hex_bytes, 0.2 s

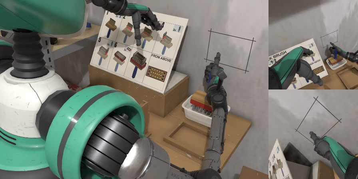R 254 480 942, -55 -5 83, 83 -9 54, 0, tips 65 95 80, 22 45 69, 5 44 70, -12 42 70, -28 43 69. L 48 334 902, 39 92 -8, -63 20 -75, 96, tips 15 12 123, 21 -104 125, 4 -106 126, -12 -107 122, -28 -105 102. Base. Camera 692, -1 53 85, 100 1 0

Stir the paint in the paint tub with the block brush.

8017E8845800800800FFF8008008008007FF8187F580C818800818818800800800800800800800800800000800800800800800800800800800800800800800800800800800800
